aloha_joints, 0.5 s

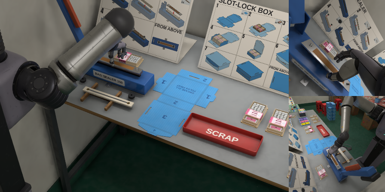R joints 123 26 35 107 -120 -38 98, 542 -80 99, 0 0 -100, 100 1 0, 44, tips 12 11 105, 20 67 105, 6 68 105, -8 34 55. Torso joints 771. Camera -685 -938 1239, 64 38 -67, 49 -87 -3
[2.143, 0.448, 0.605, 1.867, -2.091, -0.668, 1.707, 0.55, 0.012, 0.011, 0.105, 0.020, 0.067, 0.105, 0.006, 0.068, 0.105, -0.008, 0.034, 0.055, 0.771]

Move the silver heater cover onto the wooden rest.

[2.098, 0.438, 0.608, 1.854, -2.146, -0.672, 1.751, 0.55, 0.012, 0.011, 0.105, 0.020, 0.067, 0.105, 0.006, 0.068, 0.105, -0.008, 0.034, 0.055, 0.771]
